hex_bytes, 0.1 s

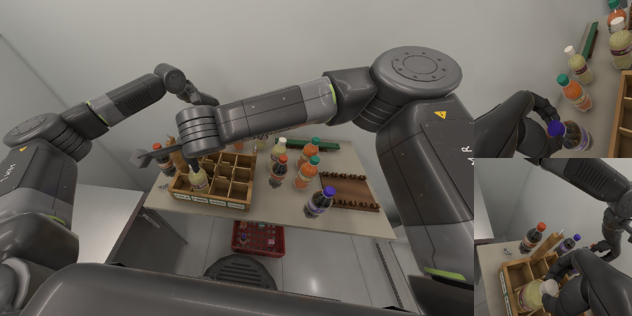R -126 366 280, -2 100 0, -50 -1 87, 20, tips 15 28 124, 24 63 125, 7 63 126, -10 43 56, -22 42 51. L -102 398 523, 0 100 0, -77 0 -64, 20, tips 15 -30 124, 24 -65 125, 6 -64 125, -10 -43 56, -22 -42 51. Head 7 50. Camera 1483, 0 77 64, 100 0 0

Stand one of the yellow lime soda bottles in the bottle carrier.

7FC7FA842800800800F3C7F87A981E80883381180382C814800800800800800800800800800800800800F3D800800800800800800800800800800800800800800800800800
